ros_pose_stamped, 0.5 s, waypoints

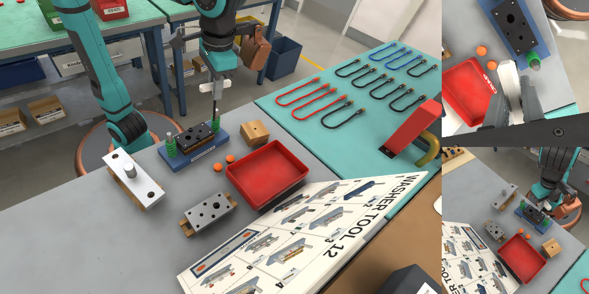R 493 191 211, 0 0 -100, -99 16 0, 15. Camera 892 -63 575, -51 37 -77, 52 85 6
pose: {position: {x: 0.4928, y: 0.1906, z: 0.2113}, orientation: {x: -0.647, y: 0.763, z: 0.000, w: 0.002}}
gripper: {position: 0.0153}

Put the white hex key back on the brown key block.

pose: {position: {x: 0.5096, y: 0.2197, z: 0.2130}, orientation: {x: -0.371, y: 0.928, z: 0.000, w: 0.003}}
gripper: {position: 0.0000}
